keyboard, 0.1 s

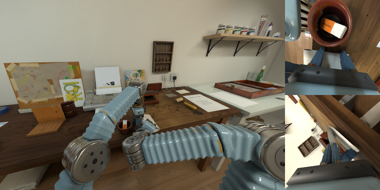R 35 337 400, 25 31 92, -51 85 -15, 6. L -33 376 445, -4 100 -1, -31 0 95, 53. Camera 390, 0 40 92, 100 0 0

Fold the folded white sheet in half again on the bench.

R> x3
